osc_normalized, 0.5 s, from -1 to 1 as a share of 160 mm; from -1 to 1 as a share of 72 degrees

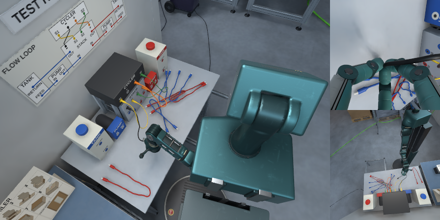R 224 368 953, 38 40 -83, 74 42 53, 1, tips 0 -11 155, 7 4 154, -5 3 152. Base. Camera -157 102 2055, 47 18 -86, 26 -96 -6

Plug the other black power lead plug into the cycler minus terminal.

[-0.215, 0.219, 0.179, 0.020, 0.049, -0.458, 0.83, 0.000, 0.000, 0.000, 0.000, 0.000, 0.000, 0.000, 0.000, 0.000, 0.000, 0.000, 0.000]
